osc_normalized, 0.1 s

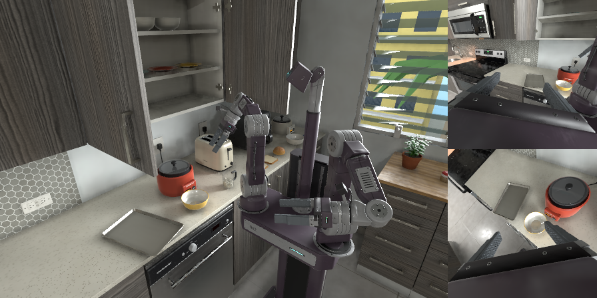R 48 -438 1273, 52 -27 -81, -61 -78 -13, 110. L 292 81 1287, 41 -90 -15, -90 -37 -22, 110. Camera 899 398 1802, -68 -61 -41, -66 75 -2

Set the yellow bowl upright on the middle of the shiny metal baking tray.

[0.000, 0.000, -0.055, 0.000, 0.000, 0.000, -1.00, -0.001, 0.000, -0.053, 0.000, 0.000, 0.000, -1.00]
